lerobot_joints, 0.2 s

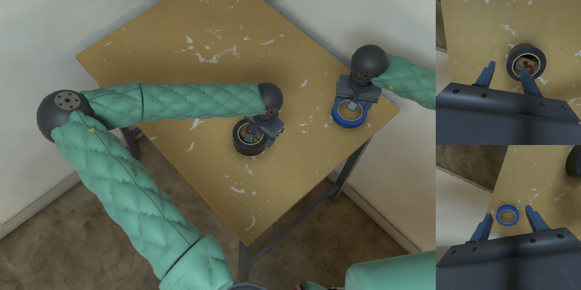R joints 69 31 -70 110 -104 104 -99, 703 -35 201, -1 -1 -100, 13 99 -1, 70. L joints 100 50 -119 121 84 -69 30, 641 211 115, 0 0 -100, 65 76 0, 54. Torso joints 774. Camera -6 259 1320, 45 6 -89, 7 -100 -3
{"right_j1.pos": 69.0, "right_j2.pos": 31.2, "right_j3.pos": -69.9, "right_j4.pos": 110.2, "right_j5.pos": -104.5, "right_j6.pos": 104.5, "right_j7.pos": -98.7, "right_grip.pos": 64, "left_j1.pos": 100.4, "left_j2.pos": 50.0, "left_j3.pos": -118.7, "left_j4.pos": 121.4, "left_j5.pos": 84.1, "left_j6.pos": -68.6, "left_j7.pos": 30.3, "left_grip.pos": 49, "t1.pos": 773.9}

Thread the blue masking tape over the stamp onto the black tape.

{"right_j1.pos": 68.9, "right_j2.pos": 31.2, "right_j3.pos": -69.9, "right_j4.pos": 110.2, "right_j5.pos": -104.5, "right_j6.pos": 104.4, "right_j7.pos": -98.8, "right_grip.pos": 64, "left_j1.pos": 102.0, "left_j2.pos": 53.8, "left_j3.pos": -120.0, "left_j4.pos": 126.9, "left_j5.pos": 82.7, "left_j6.pos": -69.4, "left_j7.pos": 32.1, "left_grip.pos": 49, "t1.pos": 775.2}
